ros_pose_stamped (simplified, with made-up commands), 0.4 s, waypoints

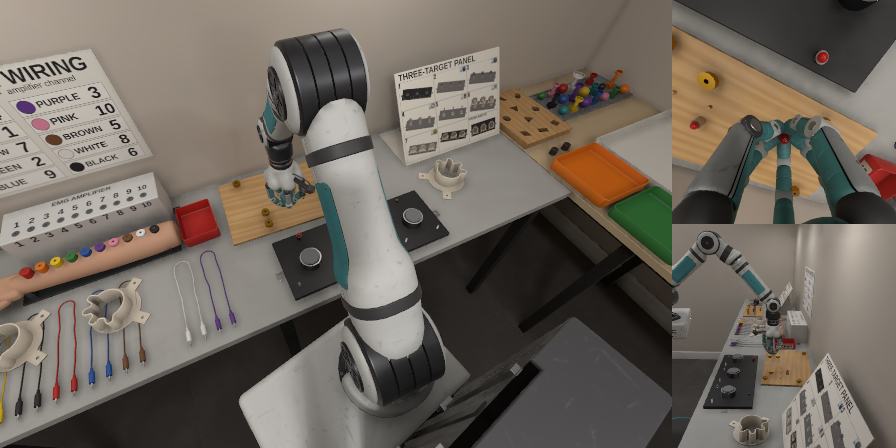R 589 -123 78, 1 0 -100, 65 76 1, 10, tips 0 -12 146, 12 -4 146, 8 10 146, -8 11 146, -12 -4 146. Base. Head -37 54. Camera 2 142 816, 47 -36 -81, -60 -80 0
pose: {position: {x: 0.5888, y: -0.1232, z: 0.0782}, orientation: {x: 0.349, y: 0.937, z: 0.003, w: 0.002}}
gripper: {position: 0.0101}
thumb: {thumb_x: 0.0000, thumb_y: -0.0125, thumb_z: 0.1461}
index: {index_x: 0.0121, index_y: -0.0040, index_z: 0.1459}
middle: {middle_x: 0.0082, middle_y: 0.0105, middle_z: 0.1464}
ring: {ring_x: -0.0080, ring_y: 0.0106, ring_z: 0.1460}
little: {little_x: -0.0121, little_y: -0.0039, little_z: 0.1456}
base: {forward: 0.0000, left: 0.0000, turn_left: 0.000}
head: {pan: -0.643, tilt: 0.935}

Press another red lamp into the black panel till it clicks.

pose: {position: {x: 0.5080, y: -0.2104, z: 0.0810}, orientation: {x: 0.468, y: 0.884, z: 0.001, w: 0.000}}
gripper: {position: 0.0000}
thumb: {thumb_x: 0.0000, thumb_y: 0.0035, thumb_z: 0.1371}
index: {index_x: -0.0084, index_y: 0.0024, index_z: 0.1319}
middle: {middle_x: -0.0063, middle_y: -0.0081, middle_z: 0.1304}
ring: {ring_x: 0.0065, ring_y: -0.0069, ring_z: 0.1310}
little: {little_x: 0.0079, little_y: 0.0021, little_z: 0.1327}
base: {forward: 0.0000, left: -0.0002, turn_left: 0.000}
head: {pan: -0.640, tilt: 0.933}
